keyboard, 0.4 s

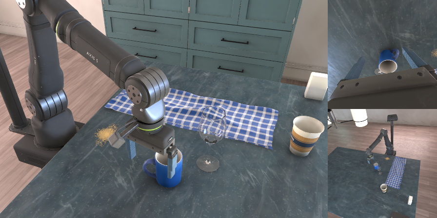R -37 529 501, 0 100 0, -84 0 54, 110. Camera 675, 0 58 81, 100 1 0

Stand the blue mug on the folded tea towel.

> d11 f2 w19 q33
